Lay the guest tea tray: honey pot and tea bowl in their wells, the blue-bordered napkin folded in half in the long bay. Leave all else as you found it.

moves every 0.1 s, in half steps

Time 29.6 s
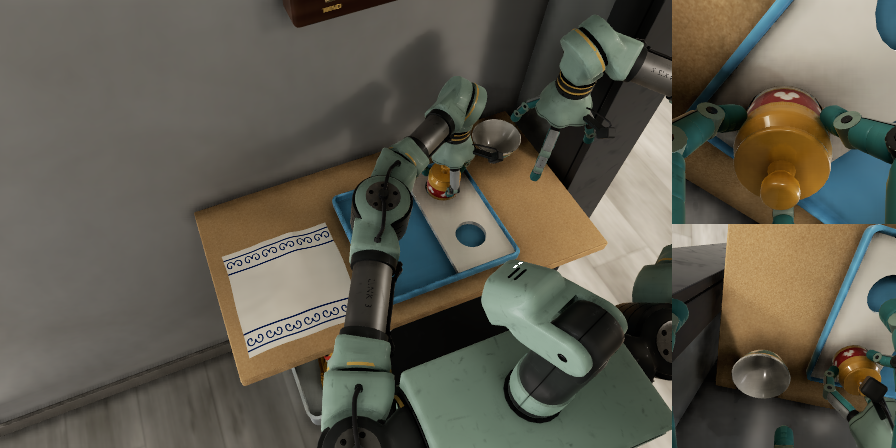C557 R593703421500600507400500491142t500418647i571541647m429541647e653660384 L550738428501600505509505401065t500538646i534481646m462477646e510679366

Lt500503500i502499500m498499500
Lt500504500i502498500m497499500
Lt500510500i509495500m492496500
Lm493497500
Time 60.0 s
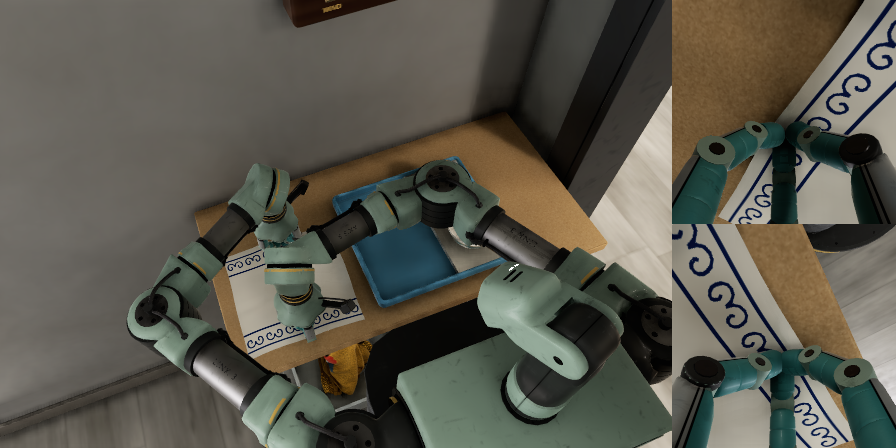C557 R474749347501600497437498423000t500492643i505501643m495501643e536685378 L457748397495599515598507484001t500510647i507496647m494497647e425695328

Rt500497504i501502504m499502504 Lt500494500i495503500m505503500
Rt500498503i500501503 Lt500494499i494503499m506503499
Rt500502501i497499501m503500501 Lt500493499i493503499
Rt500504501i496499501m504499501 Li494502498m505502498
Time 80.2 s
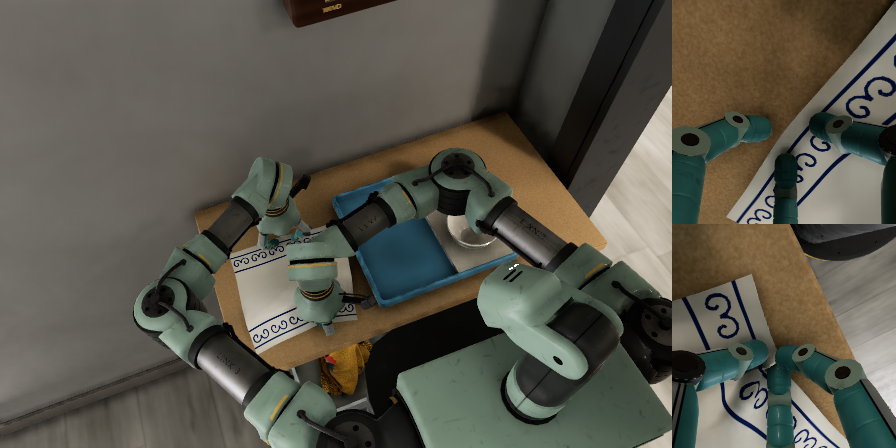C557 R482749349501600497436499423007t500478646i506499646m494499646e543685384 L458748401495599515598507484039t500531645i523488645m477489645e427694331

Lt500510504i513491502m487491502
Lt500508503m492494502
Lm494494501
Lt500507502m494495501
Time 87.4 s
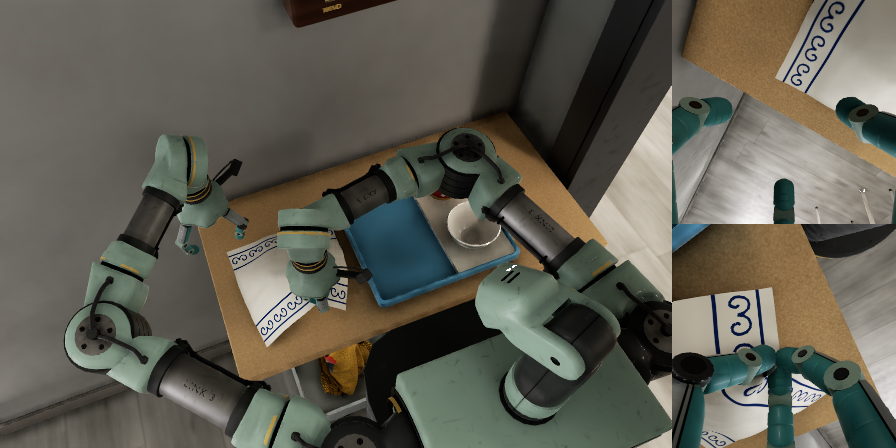C557 R481731353501600497436498423000t500485644i504498645m496499645e544672384 L432717386496599510598506483086t500551647i544475646m456475646e416673313

L562526553t500503500i503498500
L560528550505500502500t500503500i503498500m497498500e526528556
L558530548t500503500i503498500m497498500
L556532545504500500500
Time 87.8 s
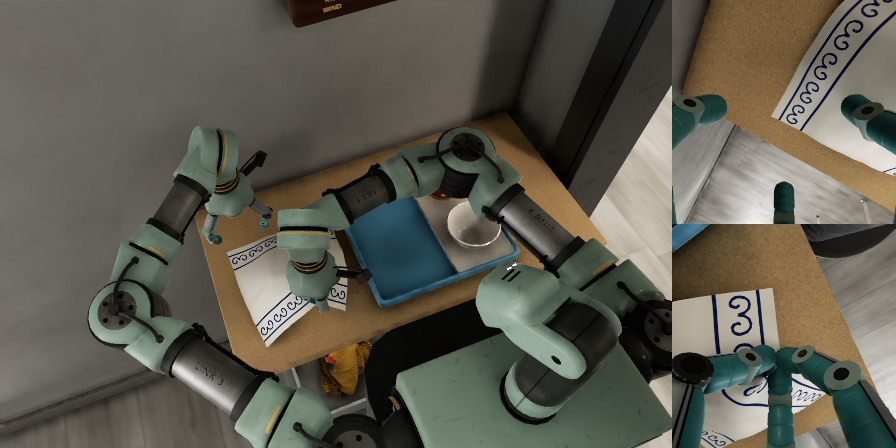C557 R481731353501600497436498423000t500485644i504498645m496499645e544672384 L441722395495599512598507484093t500555647i547473646m453473646e421676322

L553538542t500502500
L551540538
L548540535503500501500
L546544529
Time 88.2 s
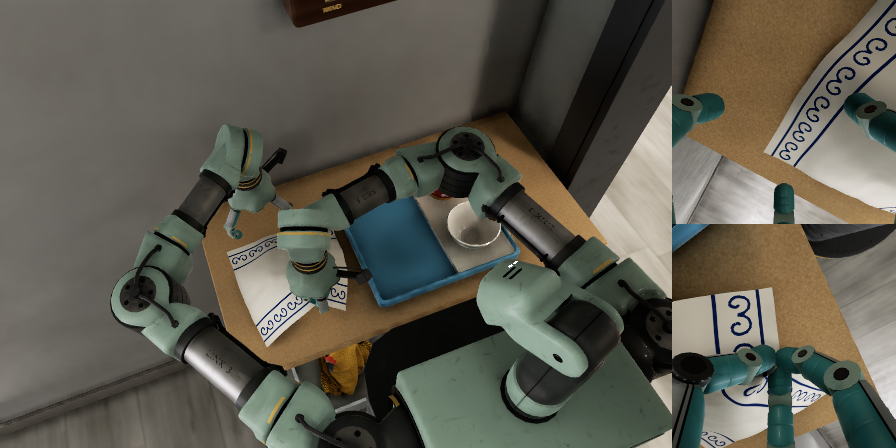C557 R481732353501600497436498423000t500485644i504498645m496499645e544672384 L449729402495599513598507484097t500557647i548472646m451472646e425680329

L544550524
L536548516
L528540511
L517524504
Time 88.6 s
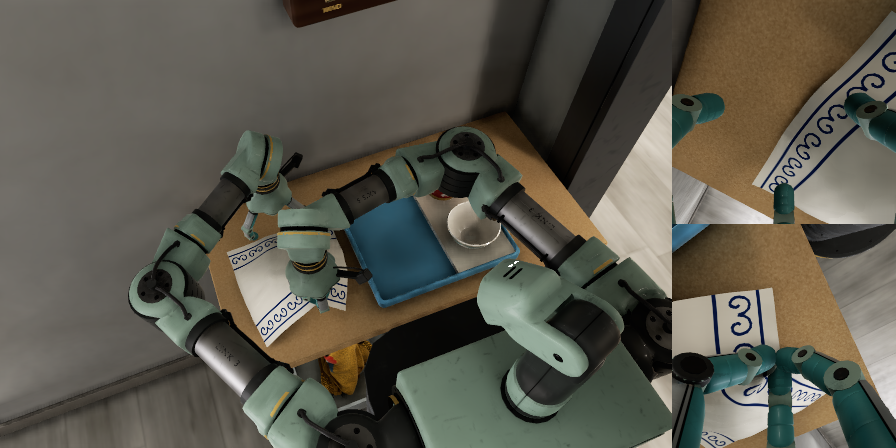C557 R481731353501600497436498423000t500485644i504498645m496499645e544672384 L455736405494599514598508484097t500557647i549472646m451472646e428685333

hold
L506502498
hold
hold
L500502496500506500500t500505500i505497500m496497500
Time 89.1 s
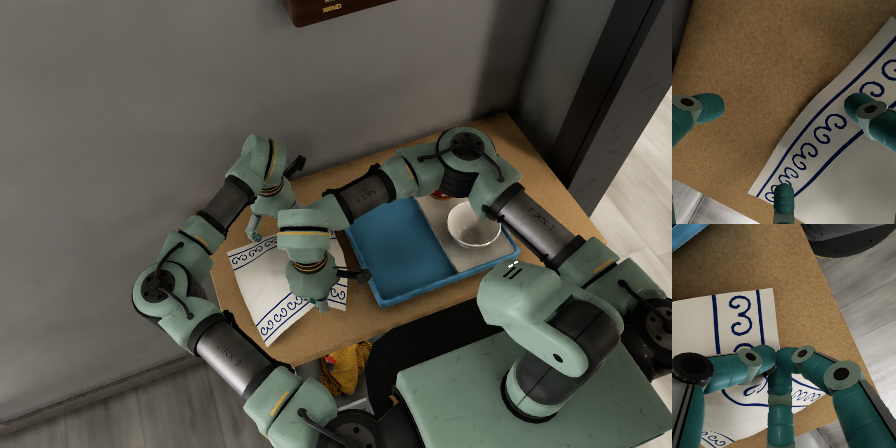C557 R481731353501600497436498423000t500485644i504498645m496499645e544672384 L456739405494599514598508484097t500557647i549472646m451472646e429687334

L499508492501510502500t500503500i503498500m497498500
L497514493501512502500t500507500i506496500m494496500
L499518496
L500520500m496498500
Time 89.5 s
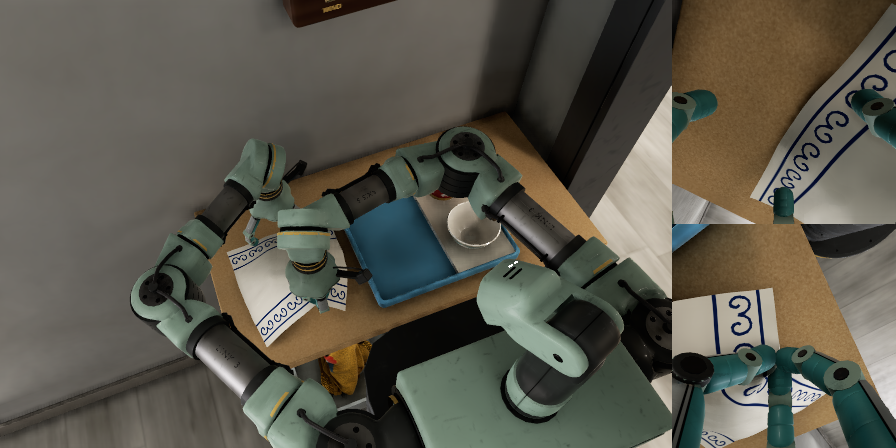C557 R481731353501600497436498423000t500485644i504498645m496499645e544672384 L456741405495599515597509479107t500562647i553469646m447469646e428688333

L502520499t500501500
L504520499i501500500
L503518497
L502516499
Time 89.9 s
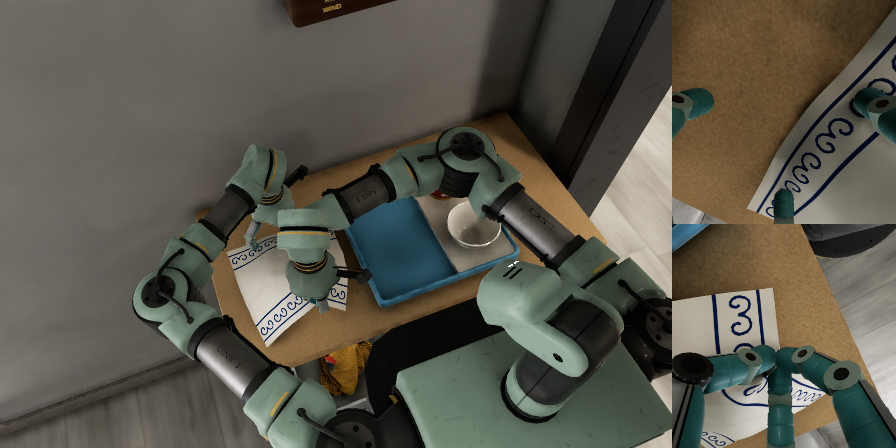C557 R481731353501600497436498423000t500485644i504498645m496499645e544672384 L456745405495599515597508478112t500564647i555468646m445468646e428690333

L502512499
hold
hold
hold
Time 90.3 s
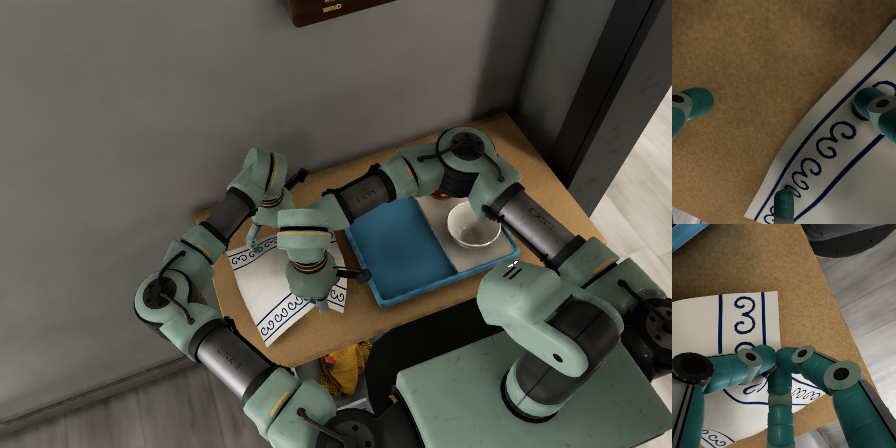C557 R481731353501600497436498423000t500485644i504498645m496499645e544672384 L456747405495599515597509478112t500564647i555468646m445468646e428691333

hold
L502500499
L502502499
L502506499
L502506499
L502506499
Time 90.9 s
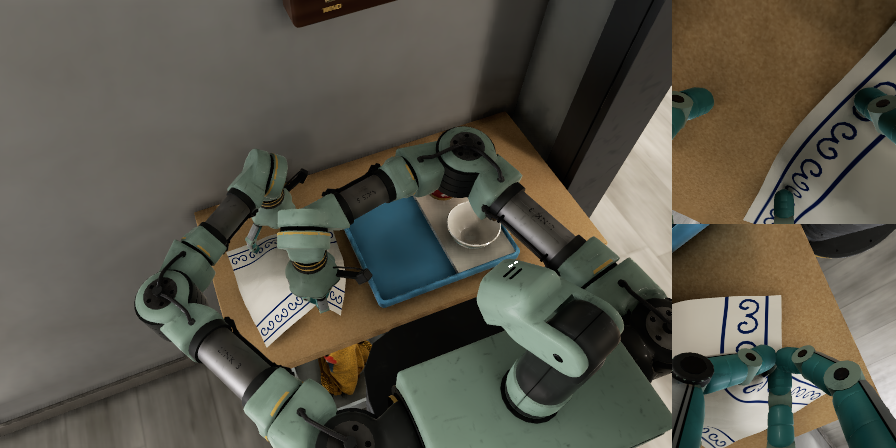C557 R481731353501600497436498423000t500485644i504498645m496499645e544672384 L456747405495599515597508478112t500564647i555468646m444468646e428692333

L501508497
hold
L501506497
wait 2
L502504499m500500501
hold
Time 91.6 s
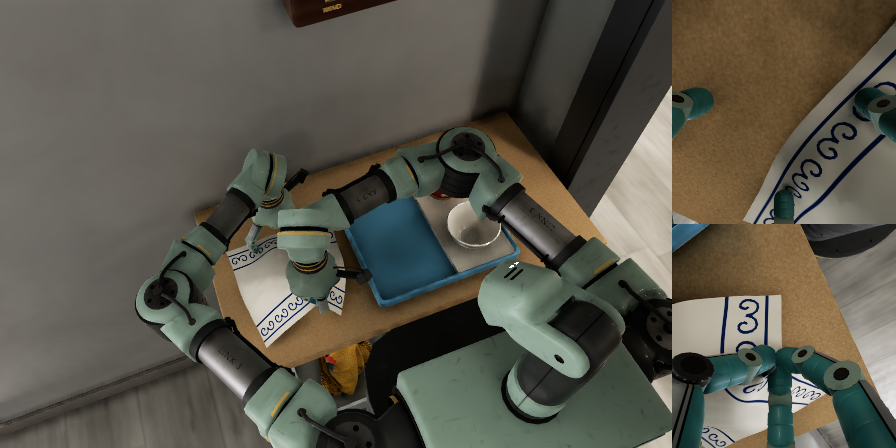C557 R481731353501600497436498423000t500485644i504498645m496499645e544672384 L456748405495599514597508478112t500564646i555468646m444468646e428692333

hold
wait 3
L503506497t500496501i494503501m505503501
Lt500485500i481511500m518510500
L502506495t500472498i466520496m534520496
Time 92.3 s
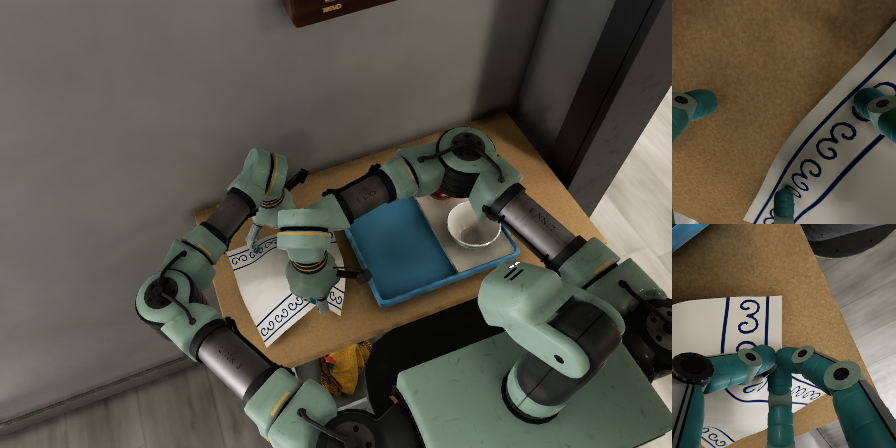C557 R481731353501600497436498423000t500485644i504498645m496499645e544672384 L456747405495599514597508478106t500563647i550471647m446468647e428692333

L502506495t500461494i457525487m546527488
L500506496t500465493i467519487m538523487
L500502496i482510491m520512491
L502498495t500498500i502499502m499500501
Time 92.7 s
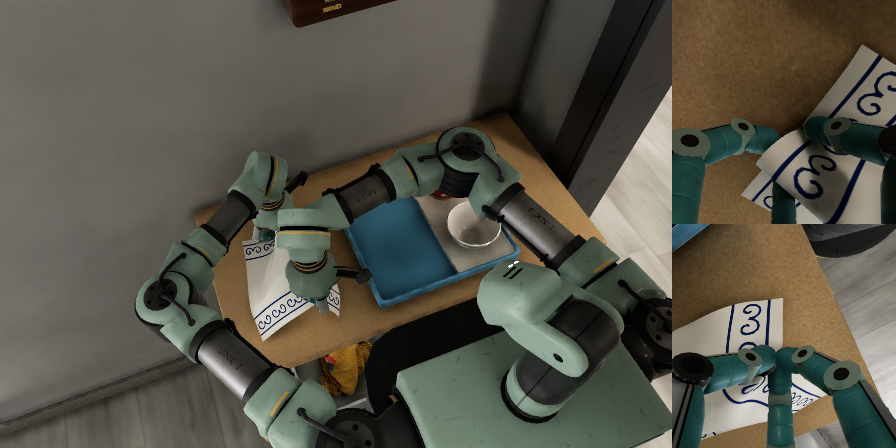C557 R481732353501600497436498423000t500485644i504498645m496499645e544672384 L456749404495599514597508478014t500523641i509495635m490494636e428692332

L504496494t500507504i513492508m487492508
L504496494t500521506i528484511m473484510
L504496494t500510504i517490507m483490507
L503498492t500515502i517490503m483490503
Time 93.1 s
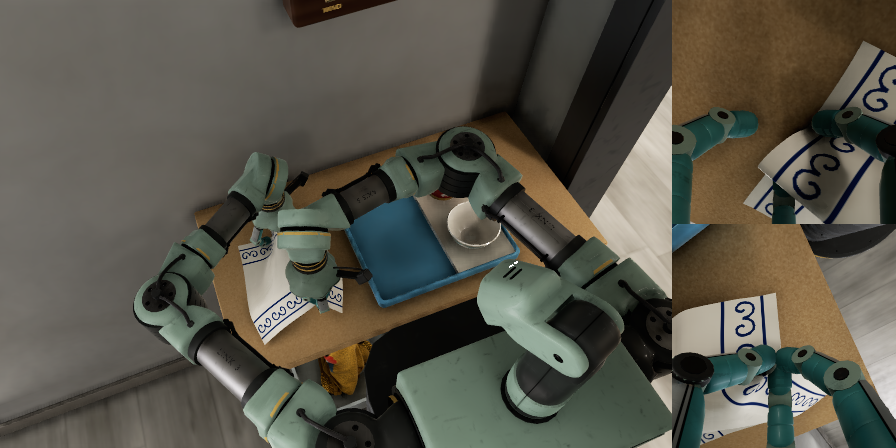C557 R481731353501600497436498423000t500485644i504498645m496499645e544672384 L456748404495599515597509478051t500533645i530483646m471483645e428692332

L505502492t500529503i488507497m511507498
Lt500508501i463522486m536521486
L505504492t500490497i455526481m543525481
L508506493498500501500t500488497i475514490m525514490
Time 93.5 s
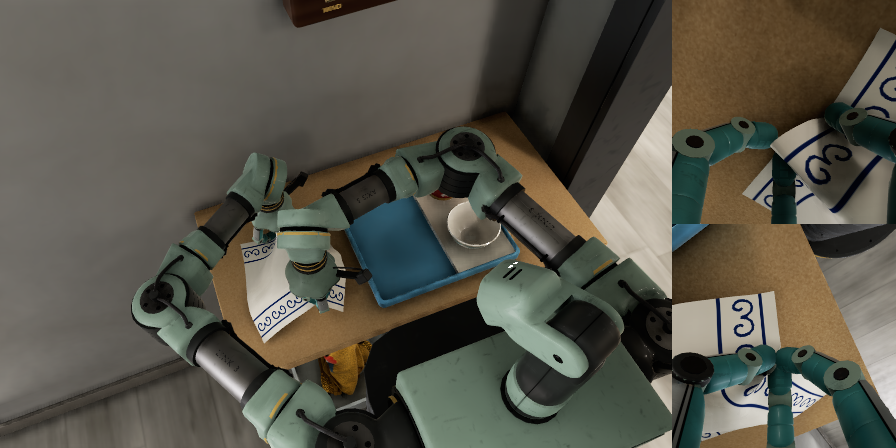C557 R481731353501600497436498423000t500485644i504498645m496499645e544672384 L456748403495599515597508479031t500542647i512493641m488493641e427692331

L503504492t500498500i512491506m487492506
Lt500509502i533478509m469479508
Lt500512502i533477508m468479507
Lt500512502
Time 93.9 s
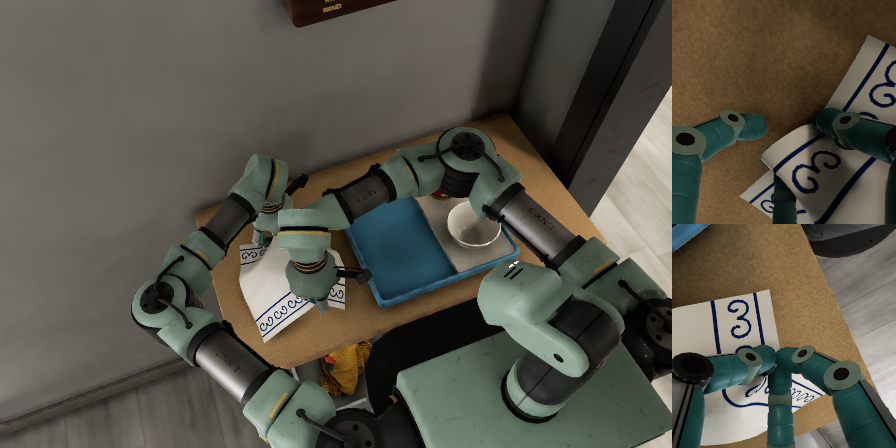C557 R481731353501600497436498423000t500485644i504498645m496499645e544672384 L456748402495599515597508479039t500535645i521489645m479489645e427692331

Lt500512502m488492501
Lt500511502m491494501
L506504498t500511502m492495501
Lm493496501
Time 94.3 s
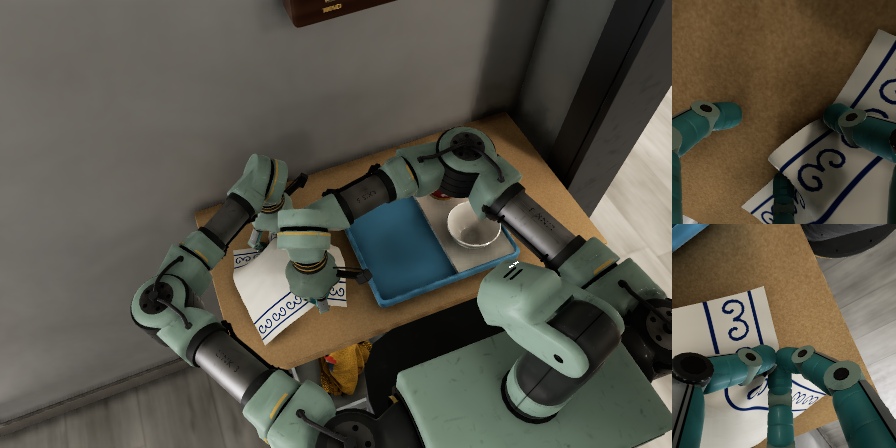C557 R481731353501600497436498423000t500485644i504498645m496499645e544672384 L456748402495599515597508479068t500541646i537479646m464479646e427692331

Lt500510501
Lt500510501
Lt500510501m495498500
hold
Lt500508501i499500500
L507506495t500496500i492505499m508505499
R501498502 L506506493t500481495i476514492m525515493
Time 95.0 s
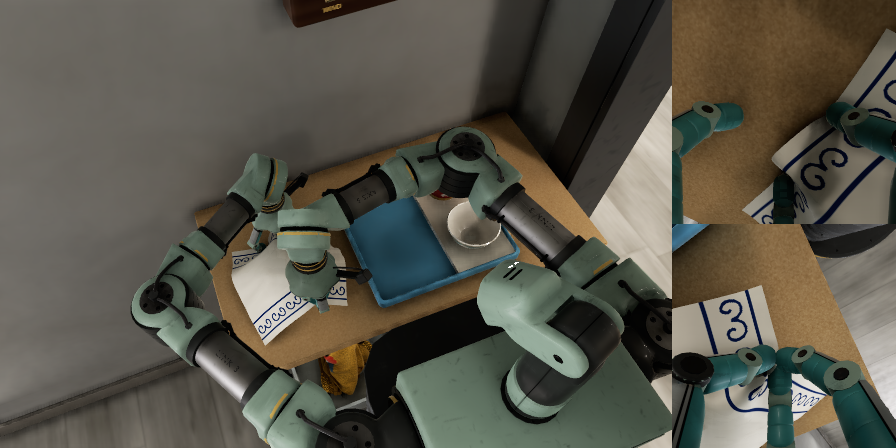C557 R481731353501600497436498423000t500485644i504498645m496499645e544672384 L456748402495599515597508479066t500542646i534480646m463478646e427692331

R499500503 L507506491t500469490i463521483m539523484
R497500503 L503506490t500466487i464521480m538522480
R497502503 L503500492t500476491i476514487m525515486
R499500503 L505498492t500490499i492504500m508504499
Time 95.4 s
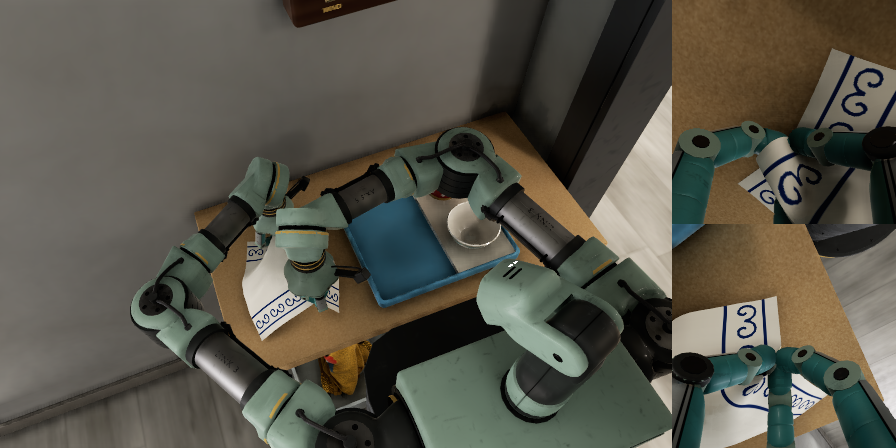C557 R480732353501600497436498423000t500485644i504498645m496499645e544672384 L457749401495599515597508478001t500512637i506499634m493499634e427693330

R500500504 L506498493t500497501i495500502m505500501
R500500504 L508498493t500504504i504496506m497496505
R500500504 L506498493t500512505i515490509m487490508
R501500502 L505498492t500519507i515490508m487491508
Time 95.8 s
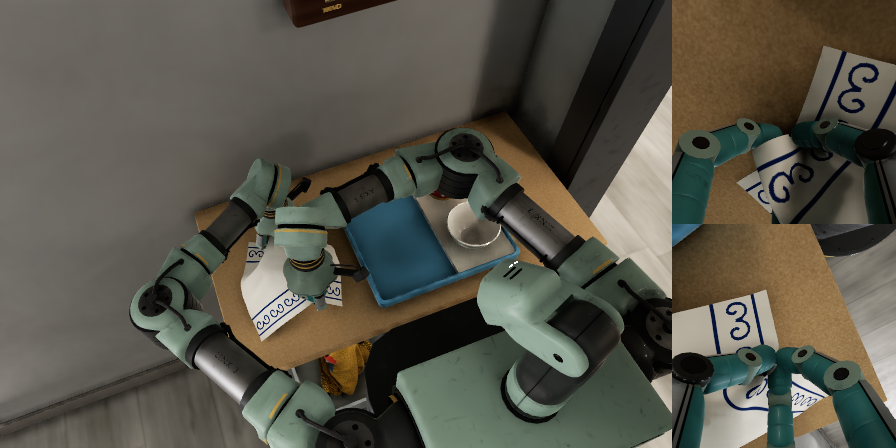C557 R480732354501600497436498423000t500485644i504498645m496499645e544672384 L457749400494599515597509479015t500517643i513493643m487493643e426693330

L505498492t500547505
L505500490t500541503i504497502m495497503
L506504489t500532502i499500501m500500501
L509510490t500515500i497501500
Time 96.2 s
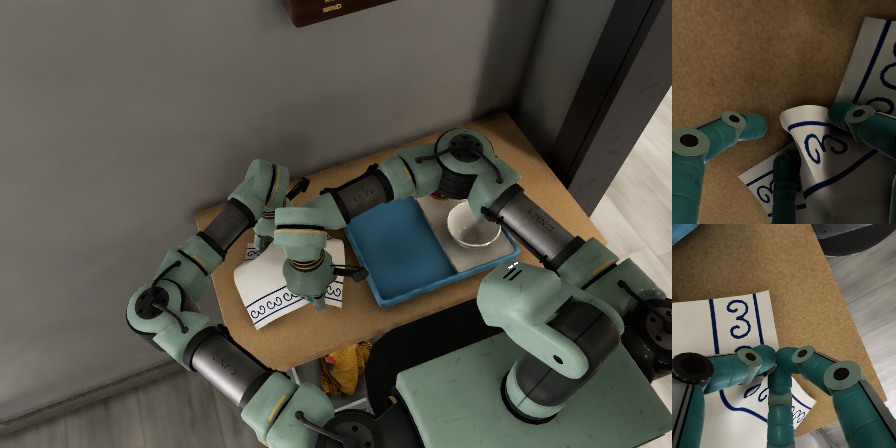C557 R479732354501600497436498423000t500485644i504498645m496499645e544672384 L457748399495599515597508479044t500545646i520489647m481489646e426692329

L509512490t500504500i496502500m504502500
L508510488t500496501i496502500m504502500
L508508486t500490501i496502500m504502500
L508508486t500490502i496502500m504503500
